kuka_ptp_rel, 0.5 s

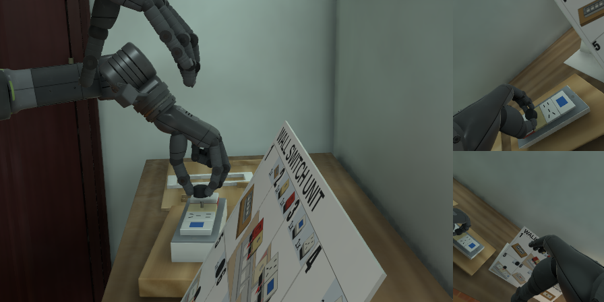R joints 134 45 -76 111 -87 102 -114, 435 -164 333, 0 0 -100, 100 0 0, 96, tips 15 -12 123, 21 106 124, 4 106 125, -13 107 122, -28 104 102. L joints 100 38 -80 120 58 -87 74, 499 81 113, 3 -3 -100, -99 12 -4, 17, tips 15 -31 124, 24 -62 125, 6 -63 125, -10 -42 56, -22 -42 51. Torso joints 180. Base. Camera 507 -849 422, 4 97 -26, 100 -5 -3

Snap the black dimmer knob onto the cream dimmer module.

L: PTP_REL {A1 -0.29, A2 -0.16, A3 -0.18, A4 0.03, A5 -0.41, A6 0.08, A7 0.22}
L: GRIP(1.9)
L: SET_thumb({thumb_x -1.0, thumb_y 0.7, thumb_z 0.0})
L: SET_index({index_x 0.0, index_y 1.1, index_z -0.2})
L: SET_middle({middle_x 0.3, middle_y -0.1, middle_z 1.4})
